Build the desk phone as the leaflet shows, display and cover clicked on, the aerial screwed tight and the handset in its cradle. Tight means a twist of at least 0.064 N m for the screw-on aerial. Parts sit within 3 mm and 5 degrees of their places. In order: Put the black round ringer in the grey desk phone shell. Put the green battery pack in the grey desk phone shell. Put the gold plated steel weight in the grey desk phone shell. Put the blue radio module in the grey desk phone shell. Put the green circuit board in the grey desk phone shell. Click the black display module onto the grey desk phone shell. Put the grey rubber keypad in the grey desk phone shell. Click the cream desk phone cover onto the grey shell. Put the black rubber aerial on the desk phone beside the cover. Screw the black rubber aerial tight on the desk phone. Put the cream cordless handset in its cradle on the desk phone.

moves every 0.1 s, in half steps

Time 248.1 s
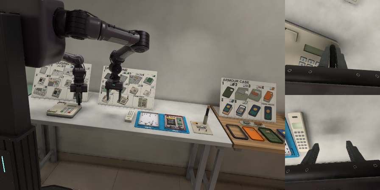C520 R464630561500600500400500508067e499525505 L403645575500600500597500522013e336550555

L496498498500506500500
L496498498500508500500
L498498497500508500500
L498498497500508500500
L498498497500508500500
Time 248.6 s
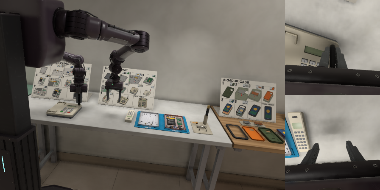C520 R464630561500600500400500508067e499525505 L403645575500600500599500516013e336549555

L498498497500506500500
L498498497500504500500
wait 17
L497498500500500500527
hold
hold
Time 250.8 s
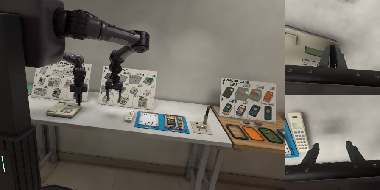C520 R464630561500600500400500508067e499525505 L403645575499600500599501514013e336549555

hold
hold
L498498497
L498492497
L496476495
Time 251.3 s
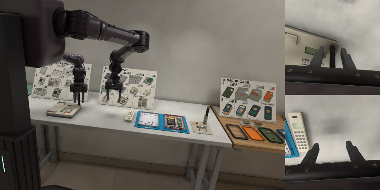C520 R464630561500600500400500508067e499525505 L403645575499600500599501514040e336549555

L496458498502498499500
L497442500502494499500e492474516
L499432498499488498500e495456524
L498430497499486498500e496448525
L488436497500484500519e491446524
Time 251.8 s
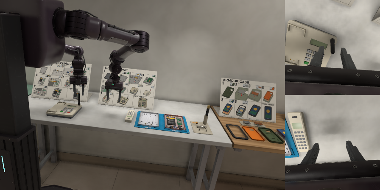C520 R464630561500600500400500508067e499525505 L402629575501600501598499521040e333540561

L466452491497480500500e471452521
L443470487494474499540e448460517
L429486485494470495540e430470510
L424496484494468492540e418484501
L422502486492468493534
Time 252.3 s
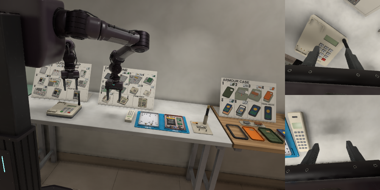C520 R464630561500600500400500508067e499525505 L388622572504600497589498545070e316531564

R503500498 L423502487494470495500
R516502495 L426500488495470494500
R528504491500502500500 L426500488494470492500
R533506491 L424500489494468492500
R532508493500502500500 L422498488495468494500
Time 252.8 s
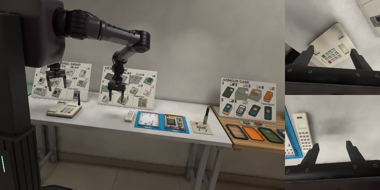C520 R469631560500600500400500509067e500525502 L367623570512599494572496570090e291532557

R532508493 L422498488495470494500
R531506495 L422500486492470493500
R532506493502502499500 L423502487494468492500
R534506492 L422502488495468494500
R534508492500502500500 L422500486495468494500
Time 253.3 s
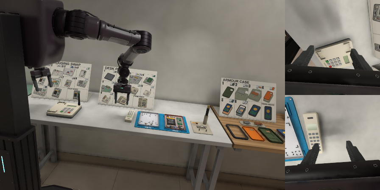C520 R479634558500600500401500510067e502525499 L346623567520598494547496588090e269529542

R532508493 L422500483494470492500
R532508493500502500500 L422500486494470492500
R532506493 L423500487495468494500
R531506495500502500500 L423500487495468494500
R532506493 L427502489495472494500
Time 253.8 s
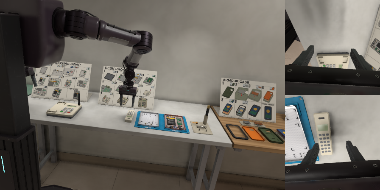C520 R488636557500600500401500512067e503525496 L325623564528596496519499598090e255522523

R532506493502502499500 L442502493496478495500
R528506494 L463500497498486497500
R518504497500502500500e498498507 L483500498
Re497496510
hold
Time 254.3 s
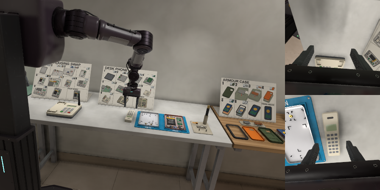C520 R494638556500600500401500514067e503525496 L316623564531595497507500600090e252518517

hold
hold
hold
hold
L502500499
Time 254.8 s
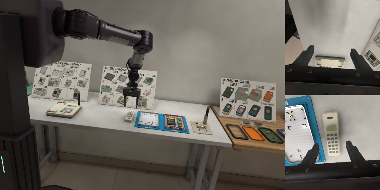C520 R493637556500600500401500514067e503525495 L316623563531595497508500600090e252519517

hold
hold
R500518497500498500500
R500538497500498500497
R502548499
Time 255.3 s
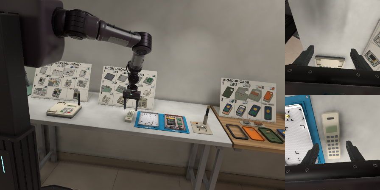C520 R494643556500600500401500513067e502527497 L316623564531595497508500600090e252519517

R500548500
R500544500
R500536497502500499497
R499526496
R499516496
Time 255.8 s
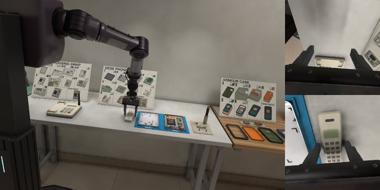C520 R494653556500600500401500513061e499533501 L316623564531595497508500600090e252519517

R500508497
hold
hold
R499498498500500500493
hold
hold
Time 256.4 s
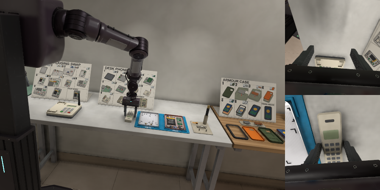C520 R494654556500600500401500513054e499533501 L316623564531595497508500600090e252519517

R499498498500500500493
R499498498500500500493
R500498497500500500493
R500498497500500500493
hold
R499498498500500500493
R499498498500500500504
hold
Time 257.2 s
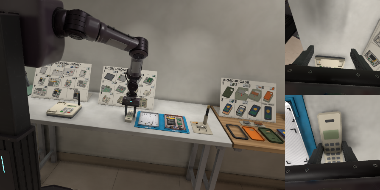C520 R493654556500600500401500513046e499533501 L316623564531595497508500600090e252519517

hold
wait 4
R500488497
R499476498
R500460500500496500500
R497450500500492500500
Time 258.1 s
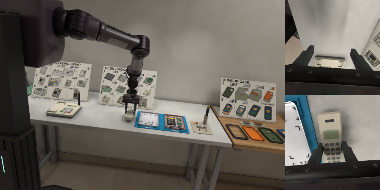C520 R494648556500600500401500511046e500531499 L316623564531595497508500600090e252519517

R489458496500482500500e509474496
R483472490500470500500
R477480489500464500500
R474484489498466501500
R470484490500466500500
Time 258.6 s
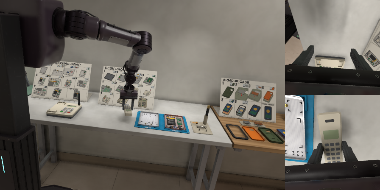C520 R488641554500600500402500482046e502526497 L316623564531595497508500600090e252519517

R464482489500464500500
R462484489500464500500
R460486490500466500500
R457488489500466500500
R456488488500466500500
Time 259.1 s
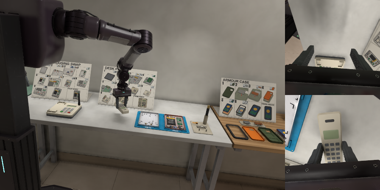C520 R477638552500600500413500450046e503524497 L316623564531595497508500600090e252519517

R455488486500466500500
R453490487501464502500e493494518
R447490489500464503500
R444490489500466500500
R443492487500466500500
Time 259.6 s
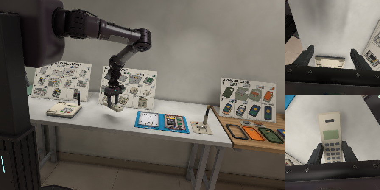C520 R462636549500600500435500424046e501523501 L316623564531595497508500600090e252519517

R443492487500466500500
R443492490500466500500 L500498497
R441494491500464500500
R438496491500464500500
R437496489500466500500e475502541
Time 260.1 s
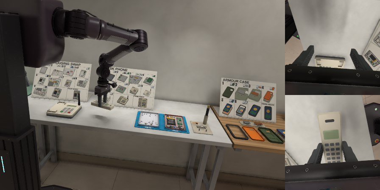C520 R446634547500600500464500407046e497525508 L316623564531595497508500600090e252519517

R438496491500466500500
R440498492500466500500
R437500492501464502500
R437500492501464502500
R436500495500466500500
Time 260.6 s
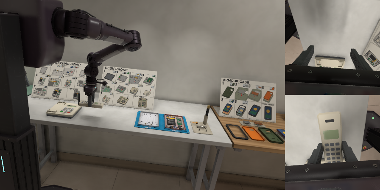C520 R429634545500600500497500400046e489527519 L316623564531595497508500600090e252519517

R436500495500466500500
R436498498500466500500e451504544
R436500498500464500500e448502544
R440502497500464500500e449504538
R443502497500466500500
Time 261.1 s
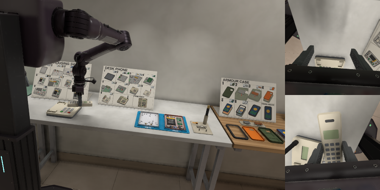C520 R411635545500600500530500405046e475529531 L316623564531595497508500600090e252519517

R444502499501466502500
R444502502501466502500
R445502503500464500500
R446502505500464500500
R446502505501466502500
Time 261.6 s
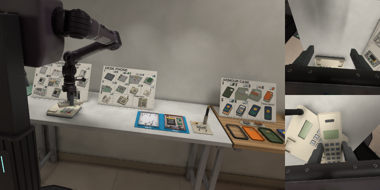C520 R395636547500600500560500420046e461531538 L316623564531595497508500600090e252519517

R448502507501466502500
R452502509500466500500e444496519
R456504511500466500500e445494516
R457504512501466502500
R458504514501464502500
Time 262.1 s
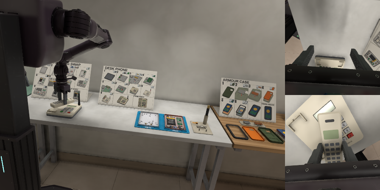C520 R382638550500600500583500444046e447530543 L316623564531595497508500600090e252519517

R462506516500464500500
R463506517500466500500
R467506519501466502500
R471506521501466502500
R475506523500466500500
